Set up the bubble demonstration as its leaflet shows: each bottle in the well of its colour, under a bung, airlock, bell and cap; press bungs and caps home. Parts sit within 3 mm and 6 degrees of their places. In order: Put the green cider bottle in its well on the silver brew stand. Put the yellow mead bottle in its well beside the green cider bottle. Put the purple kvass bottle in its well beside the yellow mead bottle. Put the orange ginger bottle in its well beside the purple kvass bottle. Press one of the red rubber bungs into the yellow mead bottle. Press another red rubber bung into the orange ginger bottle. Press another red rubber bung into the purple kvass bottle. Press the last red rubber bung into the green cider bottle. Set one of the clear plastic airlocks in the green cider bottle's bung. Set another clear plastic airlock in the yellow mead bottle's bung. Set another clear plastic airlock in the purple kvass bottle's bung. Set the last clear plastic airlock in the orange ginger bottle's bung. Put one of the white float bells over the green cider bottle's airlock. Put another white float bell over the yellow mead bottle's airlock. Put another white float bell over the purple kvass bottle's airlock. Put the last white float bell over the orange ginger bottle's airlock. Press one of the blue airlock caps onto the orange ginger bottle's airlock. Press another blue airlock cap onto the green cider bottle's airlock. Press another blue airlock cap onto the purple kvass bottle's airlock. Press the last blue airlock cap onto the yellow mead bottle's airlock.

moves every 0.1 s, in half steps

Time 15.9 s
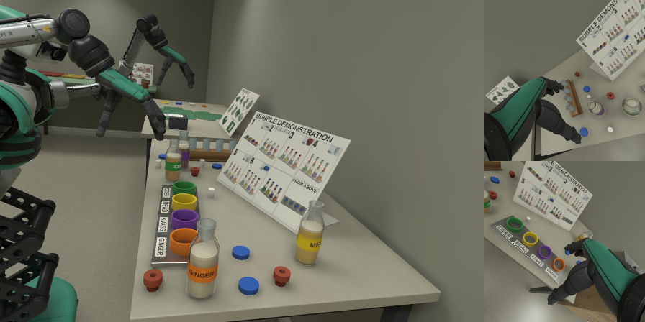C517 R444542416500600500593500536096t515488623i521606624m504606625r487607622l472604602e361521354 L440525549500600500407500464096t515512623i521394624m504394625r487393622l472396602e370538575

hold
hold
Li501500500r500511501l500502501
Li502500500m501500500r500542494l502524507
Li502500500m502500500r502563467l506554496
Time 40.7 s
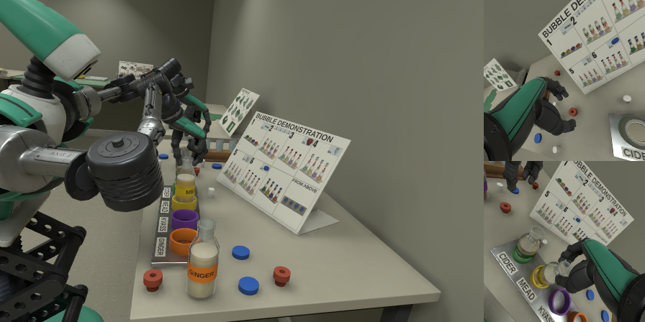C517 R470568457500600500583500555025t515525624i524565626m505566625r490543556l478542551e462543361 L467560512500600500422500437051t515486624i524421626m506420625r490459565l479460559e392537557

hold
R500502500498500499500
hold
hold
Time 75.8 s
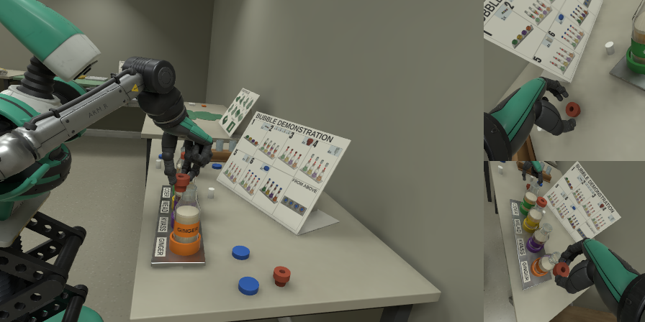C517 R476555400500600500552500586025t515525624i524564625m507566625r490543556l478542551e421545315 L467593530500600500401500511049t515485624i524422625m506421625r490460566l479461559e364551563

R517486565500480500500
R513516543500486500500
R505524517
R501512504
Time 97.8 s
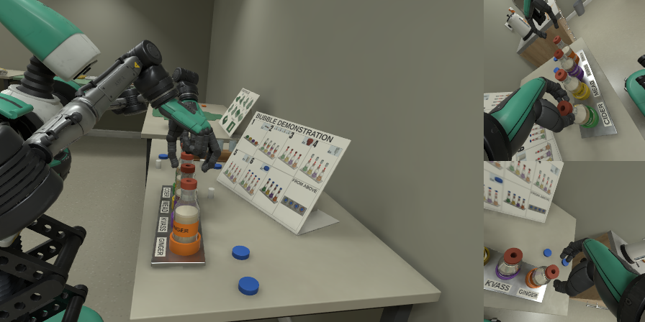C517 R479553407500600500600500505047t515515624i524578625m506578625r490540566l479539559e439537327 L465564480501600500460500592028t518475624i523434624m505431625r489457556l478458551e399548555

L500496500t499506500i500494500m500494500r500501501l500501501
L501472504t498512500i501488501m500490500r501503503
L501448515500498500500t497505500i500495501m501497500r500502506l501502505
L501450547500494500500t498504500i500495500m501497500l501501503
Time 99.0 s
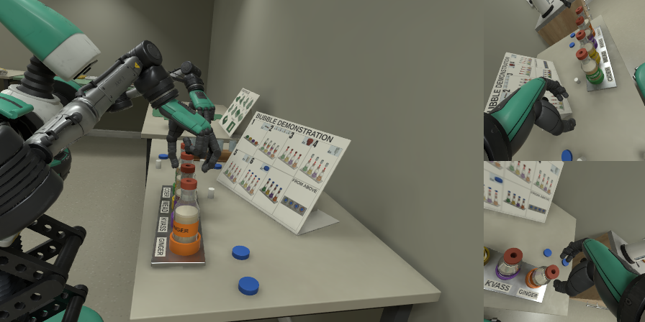C517 R479553407500600500600500505047t515515624i524578625m506578625r490540566l479539559e439537327 L467561526500600500440500580048t515485624i524423625m506422625r490460566l478461559e382548561

L505518608500484500500
L503520607502484501500
L503522605502486501500e482498502
L505522606502486501500
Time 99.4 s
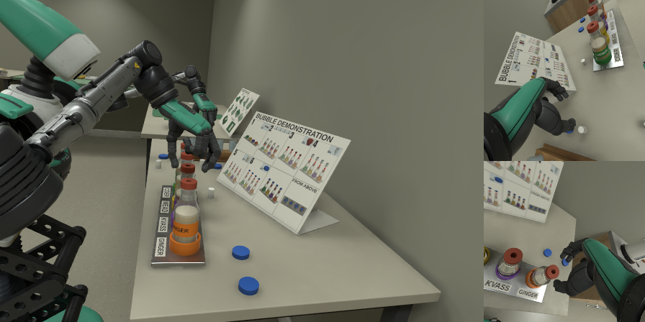C517 R479553407500600500600500505047t515515624i524578625m506578625r490540566l479539559e439537327 L468565548500600500432500574048t515485624i524423625m506422625r490460566l478461559e378549562

L507520608501484498500
L506522610500484500500
L505524612502484501500
L504528609502486501500
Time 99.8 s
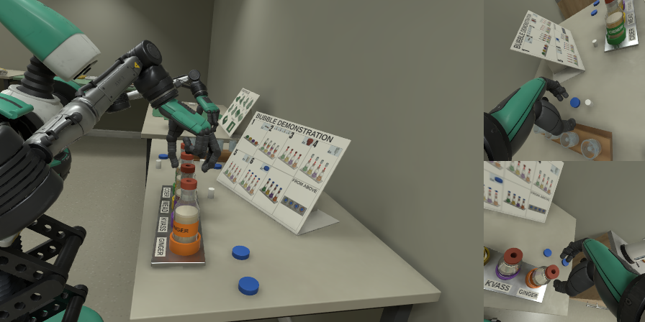C517 R479553407500600500600500505047t515515624i524578625m506578625r490540566l479539559e439537327 L470570571500600500425500566048t515485624i524423625m506422625r490460566l478461559e380549562

L503532605503486499500
L502536584503488499500
L503538558502490501500
L503526529
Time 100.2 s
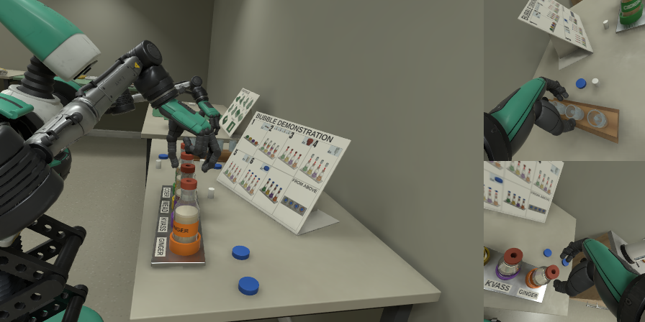C517 R479553407500600500600500505047t515515624i524578625m506578625r490540566l479539559e439537327 L471577586500600500420500560048t515485624i524423625m506422625r490460566l478461559e385550560

hold
L500500500
hold
L500500500
hold
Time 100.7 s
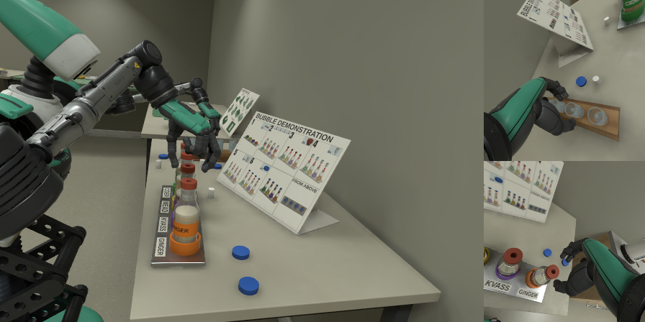C517 R479553407500600500600500505047t515515624i524578625m506578625r490540566l479539559e439537327 L471578587500600500420500559048t515485624i524423625m506422625r490460566l478461559e386550560

L500502500
L503514499
L503528499t500497500i500502500m500502500
L503534499t500495500i500504500m500505500
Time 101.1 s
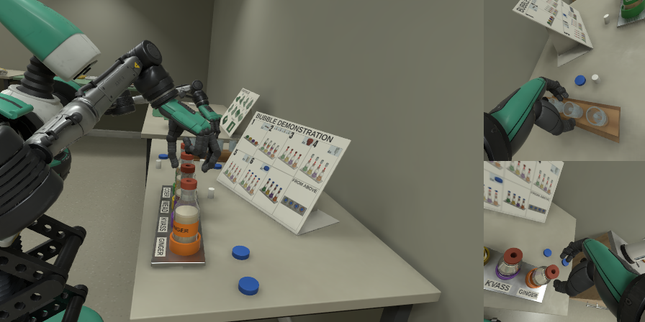C517 R479553407500600500600500505047t515515624i524578625m506578625r490540566l479539559e439537327 L471582587500600500420499560045t515483624i524424625m506423625r490460566l478461559e386551560

L502530501i500504500e491502501
L500520500t500496500i500504500m500505500
Lt500497500i500504500m500505500
Lt500497500i500504500m500505500
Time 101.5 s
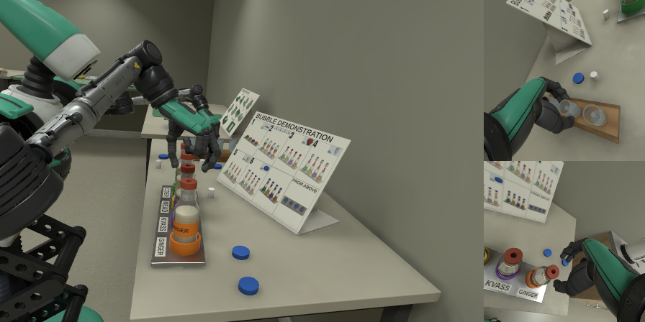C517 R479553407500600500600500505047t515515624i524578625m506578625r490540566l479539559e439537327 L471585587500600500420499559034t516479624i523429625m506430625r490460566l478461559e385552560

L500500500t499497500i500504500m500505500
Lt499497500i500504500m500505500
Lt500496500i500504500m500505500
Lt500501500i500504500m500499500
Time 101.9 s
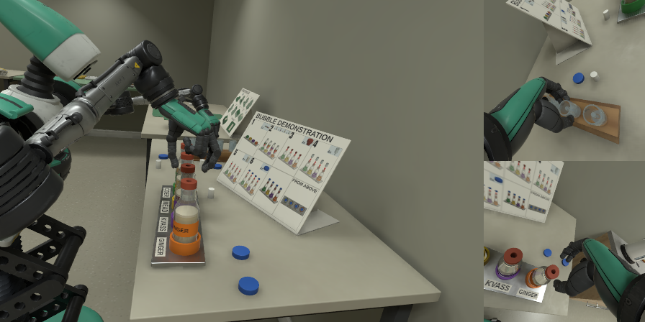C517 R479553407500600500600500505047t515515624i524578625m506578625r490540566l479539559e439537327 L471585587500600500420500559029t515477624i524433625m506434626r490460566l478461559e385552560

Lt500495499i500501500m500502499
L500500500t501486497i499504499m500506498r500499498l501500498
L500498500t501484496i499505498m500507497r500500497
L501484498i499506498r500500497l501500497
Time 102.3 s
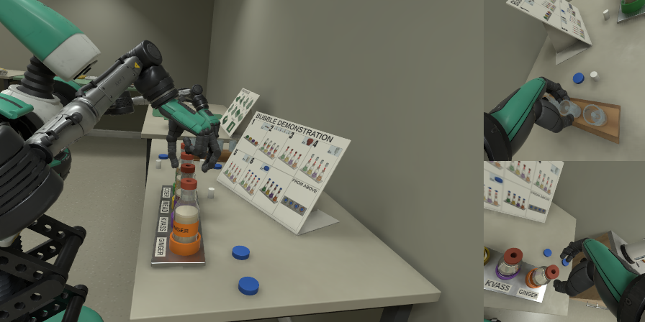C517 R479553407500600500600500505047t515515624i524578625m506578625r490540566l479539559e439537327 L471585587500600500420499559027t515475624i524433625m506434625r490460563l479461557e385552560

L501468498t501485497i499508498m500508497r500500497
L501450498t501486497r500500497l501500498
L500444500r500500497l500500498
L500460500
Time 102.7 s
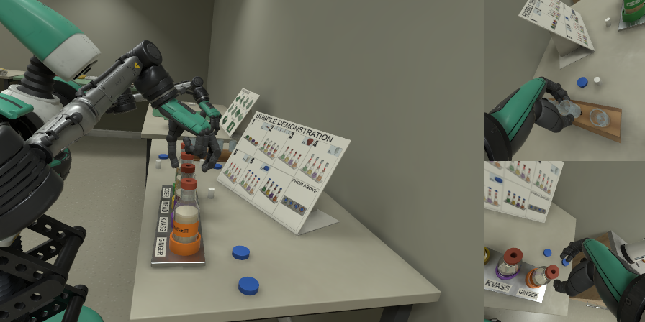C517 R479553407500600500600500505047t515515624i524578625m506578625r490540566l479539559e439537327 L472576587500600500420500559027t515475624i524434625m507434625r490460560l479461555e387549560

Li499507498m499508498r500499497l500500498
L500498500
Lr500499498l500499498
L499494496
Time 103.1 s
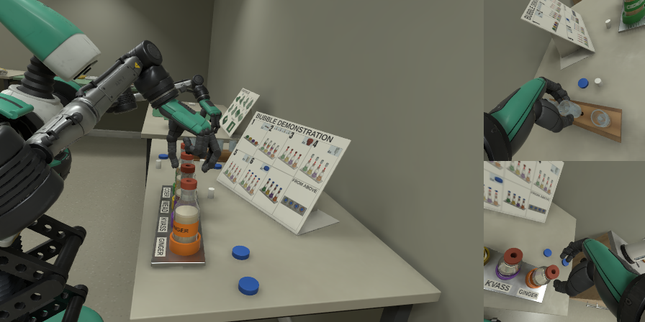C517 R479553407500600500600500505047t515515624i524578625m506578625r490540566l479539559e439537327 L472575586500600500420500559026t515475624i524434625m506434625r490459558l479460553e387549560

L499474472500498500500
L498452446500494500500r500499499l500499499
L497444416501492498500
L495450399500490500500t501484496r499499499l500499499
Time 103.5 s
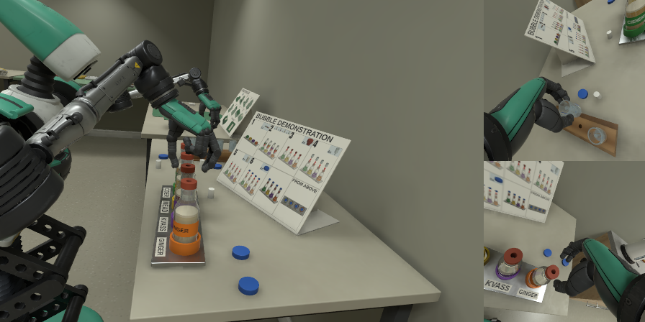C517 R479553407500600500600500505047t515515624i524578625m506578625r490540566l479539559e439537327 L471566574500600501417500556026t515475624i524434625m506434625r490458556l478459551e382548561

L495458388500490500500t502482496i499508498m500509497r499499499
L493464387498490499500t502480494i499510497m500510496
L495466388498490499500t502479494e478490503
L497464389498490499500r500499500
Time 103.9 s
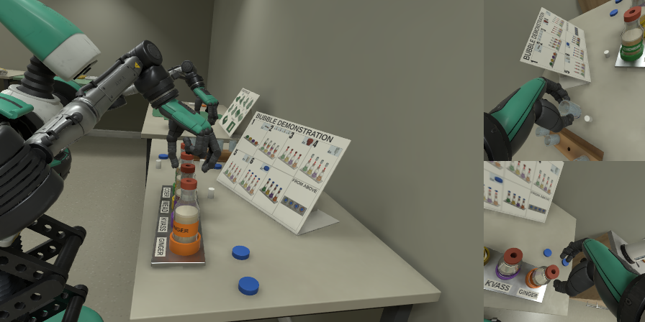C517 R479553407500600500600500505047t515515624i524578625m506578625r490540566l479539559e439537327 L470559551500600501413499550026t515475624i524434625m506434625r490457556l478458551e375547562

L495464386498490499500
L496468384497490501500
L496466384497490501500
L497462389500490500500
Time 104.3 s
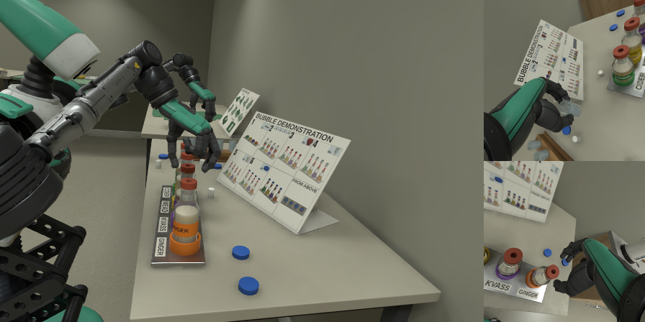C517 R479553407500600500600500505047t515515624i524578625m506578625r490540566l479539559e439537327 L469552528500600501410500543026t515475624i524434625m506434625r490457556l478458551e378545562

L497462389500488500500e537476492
L495464388498488499500e544474488
L494464385498490499500e555476483
L495466386500490500500e563472478
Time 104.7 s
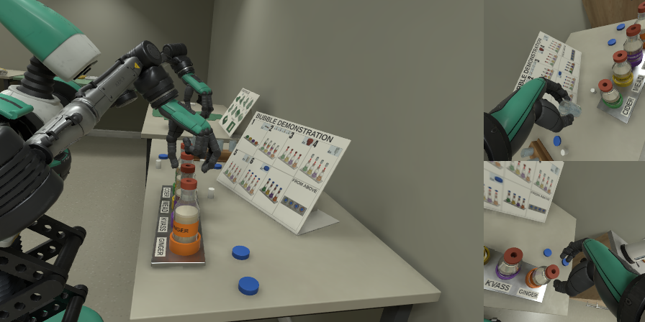C517 R479553407500600500600500505047t515515624i524578625m506578625r490540566l479539559e439538327 L467545505500600500407500536026t515475624i524434625m506434625r490457556l478458551e387541559

L495468386500490500500
L494478390500490500500
L494494407498492499500
L497508429498494499500
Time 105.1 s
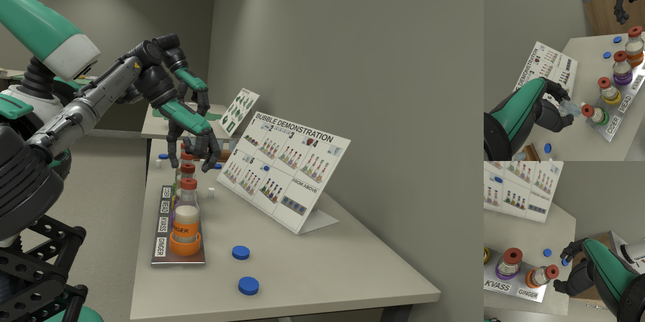C517 R479553407500600500600500505047t515515624i524578625m506578625r490540566l479539559e439537327 L466541486500600501405500530026t515475624i524434625m506434625r490457556l478458551e400535553

L499512461
L498506487500498500500t501486496i498507498m500508497
L498500499
hold
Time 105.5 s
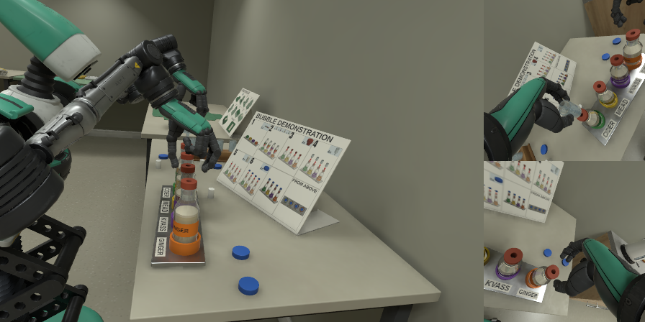C517 R479553407500600500600500505047t515515624i524578625m506578625r490540566l479539559e439537327 L466543481500600501404500528026t515475624i524434625m506435625r490457556l478458551e402534551

Lm500507497
hold
hold
L497500503502500501500
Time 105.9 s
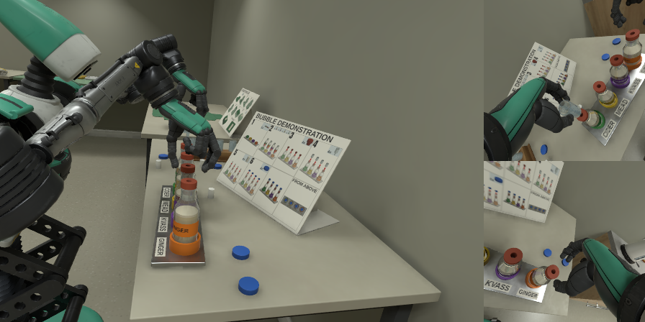C517 R479553407500600500600500505047t515515624i524578625m506578625r490540566l479539559e439537327 L466543481500600501404500529026t515475624i523434625m506434625r490457556l478458551e402534551

L494500504503500499500
L497504503503500499500
L499510502
L500516500
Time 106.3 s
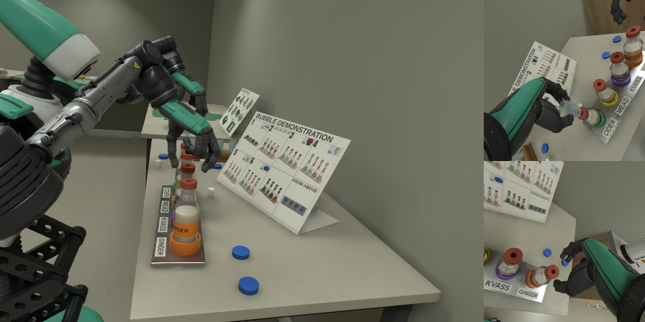C517 R479553407500600500600500505047t515515624i524578625m506578625r490540566l479539559e439537327 L465544481501600502404500528026t515475624i523434625m506434625r490457556l478458551e402535552

L500522500
L498524499
L498524499
L500522500
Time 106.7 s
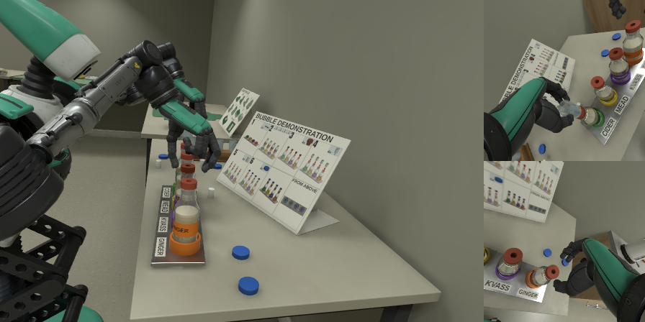C517 R479553407500600500600500505047t515515624i524578625m506578625r490540566l479539559e439537327 L465549481501600502404500528026t515475624i523434625m506434625r490457556l478458551e401537553

L502522501
L500518500
L498510499
hold
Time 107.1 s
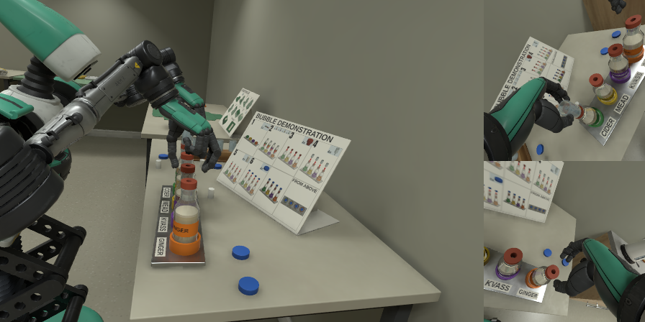C517 R479553407500600500600500505047t515515624i524578625m506578625r490540566l479539559e439537327 L465552481501600502404500528026t515475624i523434625m506434625r490457556l478458551e400538553

L500500500
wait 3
L503500499t500489498i499505499m500505499
Lt500496500i500502500m500502500e498492499
L500498500t500501500i500499500m500499500
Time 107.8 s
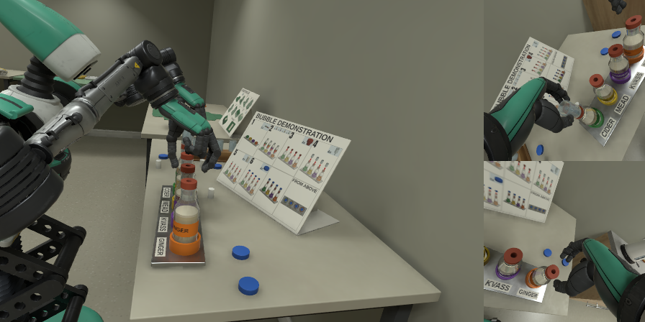C517 R479553407500600500600500505047t515515624i524578625m506578625r490540566l479539559e439537327 L466552481501600502404500529028t515477624i524434625m506434626r490457556l478458551e400538553

Lt500501500i500499500
Lt500501500i500498500m500498500
Lt500502500i500497500m500498500
L500494500t500505500i500494500m500493500r500501501l500501501
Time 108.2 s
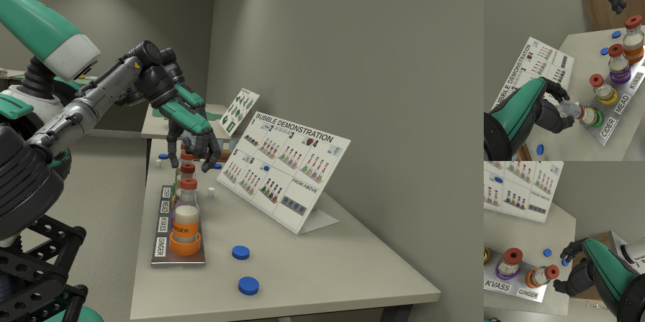C517 R479553407500600500600500505047t515515624i524578625m506578625r490540566l479539559e439538327 L466552481501600502404500529032t515478624i524431625m506432626r490457556l478458551e400537554

L497470501t500507500i500492500m500490500r500500503
L496448511t500504500i500493500r500501504l501502505
L493456544500504500500r500503505l501501504
L490482583500508500500r500502506
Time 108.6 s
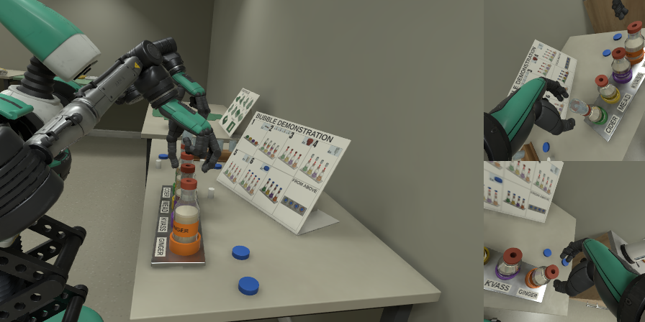C517 R479553407500600500600500505047t515515624i524578625m506578625r490540566l479539559e439537327 L465545485501600502404500529046t514484624i524423625m506422626r490459560l478460555e399536554

L488508606500510500500l501501503
L488522608500512500500r500500502
L488530606499512502500r500500502l501501502
L491532605499510502500l500500502e423522520
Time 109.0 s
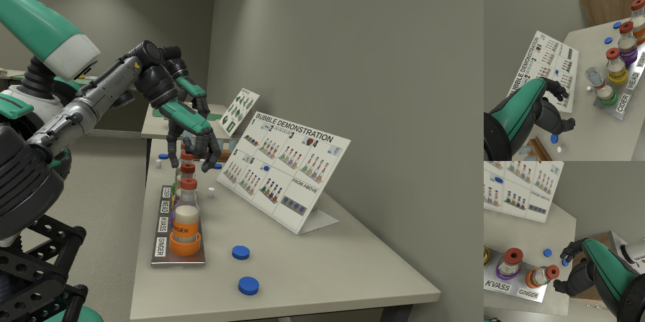C517 R479553407500600500600500505047t515515624i524578625m506578625r490540566l479539559e439538327 L463549509500600502407500538047t514484624i524422625m506422626r490460565l479462558e383542561

L493532604500510500500e425514514
L493532604500510500500e435514509
L490534602500510500500
L488534600500510500500
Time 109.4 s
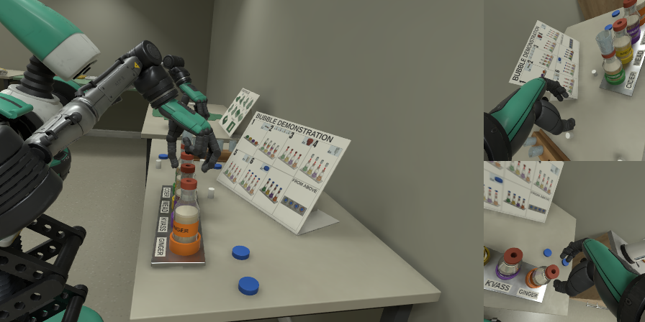C517 R479553407500600500600500505047t515515624i524578625m506578625r490540566l479539559e439537327 L462556530501600501410500544047t514484624i524422625m506422626r490460566l479461559e370545563

L488532600500510500500
L488534600500510500500
L488536602500510500500
L487536604502510501500
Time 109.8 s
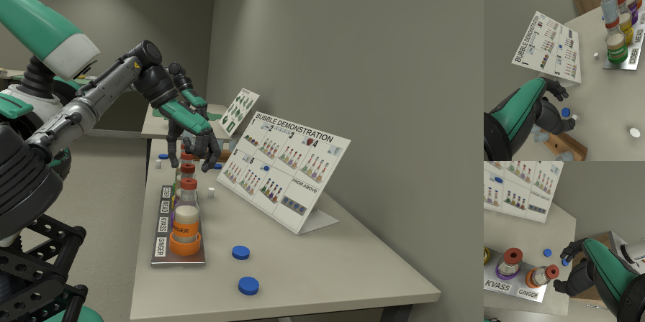C517 R479553407500600500600500505047t515515624i524578625m506578625r490540566l479539559e439537327 L460563551501600500414500551047t514484624i524422625m506422626r490460566l479461559e363547563

L486534601501510503500
L485534598499510502500
L486536599500510500500
L488540600500508500500
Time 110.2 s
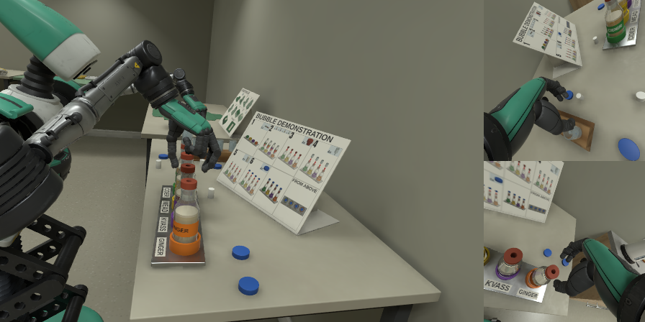C517 R479553407500600500600500505047t515515624i524578625m506578625r490540566l479539559e439537327 L457569569500600500417500556047t514484624i524422625m506422626r490460566l479461559e363548563

L490542583502508501500
L493540561502506501500
L497526533
L500510513
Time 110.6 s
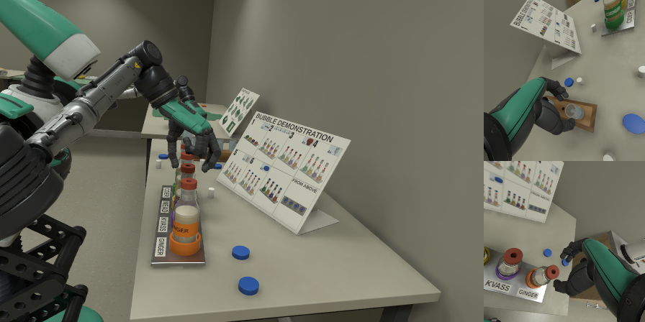C517 R479553407500600500600500505047t515515624i524578625m506578625r490540566l479539559e439537327 L456577583500600500420500559047t514484624i524422625m506422626r490460566l479461559e367550563

L499500502
hold
hold
hold
L502516501
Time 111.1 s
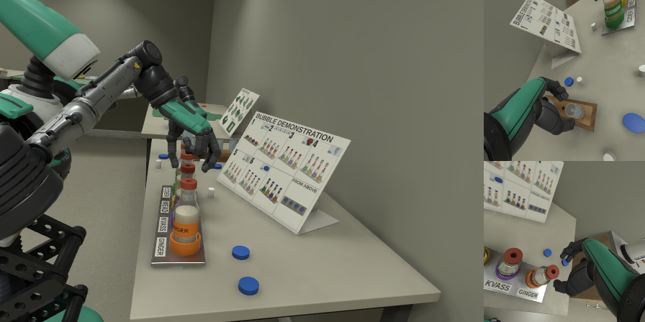C517 R479553407500600500600500505047t515515624i524578625m506578625r490540566l479539559e439537327 L456578583500600500419500559047t514484624i524422625m506422626r490460566l479461559e367550563

L504532499t500497500i500503500m500503500
L502538501t501495500i500505500m500505500
L500532500i500505500m500505500
L500520500t500496500i500505500m500505500
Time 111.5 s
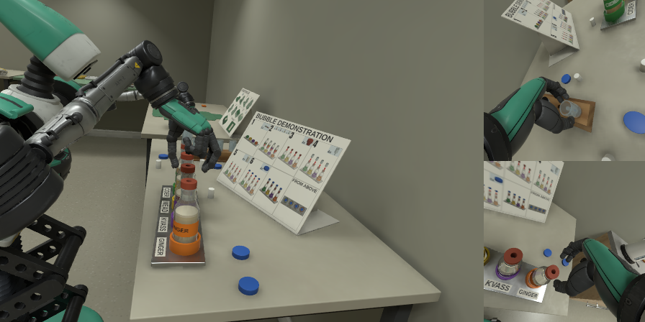C517 R479553407500600500600500505047t515515624i524578625m506578625r490540566l479539559e439537327 L457585583500600500419500559037t515479624i524428625m506427626r490460566l479461559e366551563

L500510500t500496500i500505500m500505500
Lt500496500i500505500m500506500
Lt500496500i500505500m500506500
Lt500499500i500505500m500503500
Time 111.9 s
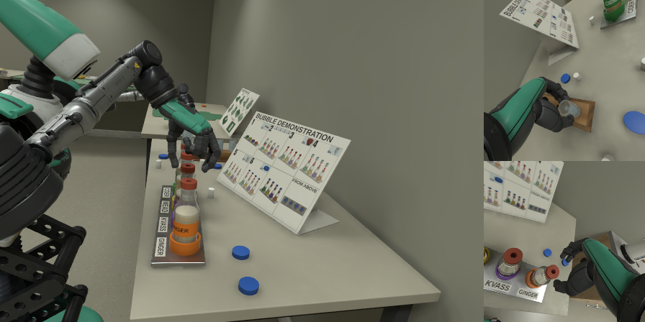C517 R479553407500600500600500505047t515515624i524578625m506578625r490540566l479539559e439537327 L457585583500600500419500559029t515477625i524433626m506433626r490460566l479461559e366551563

Lt500496499i500501500m500502499
Lt501487497i499504498m500505497r500500498l500499498
Lt502479494i499508497m500509496r500500497l501500497
Lt502478494i499510497m500510496r500500497l501499497
